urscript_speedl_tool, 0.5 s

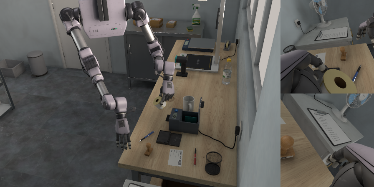R -135 1078 1170, 0 100 0, 15 0 -99, 96, tips 15 -12 123, 26 105 124, 5 106 125, -16 106 122, -40 102 103. L 84 977 1410, -32 95 -5, -16 0 99, 40, tips 14 -9 125, 24 -83 126, 5 -45 62, -12 -43 56, -28 -40 50. Base. Camera 2061, -3 54 84, 100 5 0

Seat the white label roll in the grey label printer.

speedl(in_tool([0.000, 0.000, 0.000, 0.00, 0.00, 0.00]), a=5) # right
rq_move(0) # right
set_thumb([0.000, 0.000, 0.000]) # right
set_index([0.000, 0.000, 0.000]) # right
set_middle([0.000, 0.000, 0.000]) # right
set_ring([0.000, 0.000, 0.000]) # right
set_little([0.000, 0.000, 0.000]) # right
speedl(in_tool([0.000, 0.000, 0.000, 0.00, 0.00, 0.00]), a=5) # left
rq_move(188) # left
set_thumb([0.000, 0.000, 0.000]) # left
set_index([0.000, 0.000, 0.000]) # left
set_middle([0.000, 0.000, 0.000]) # left
set_ring([0.000, 0.000, 0.000]) # left
set_little([0.000, 0.000, 0.000]) # left
set_base([0.191, -0.104, 0.167])
